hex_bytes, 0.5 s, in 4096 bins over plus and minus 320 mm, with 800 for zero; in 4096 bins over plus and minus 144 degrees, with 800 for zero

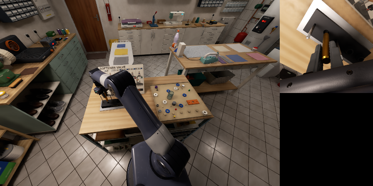R -294 612 507, 0 100 -1, 46 0 89, 15. Base. Head -8 49. Camera 754, 0 75 66, 100 0 0

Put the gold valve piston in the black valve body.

7FA7FF849800800800ECE800800800800800
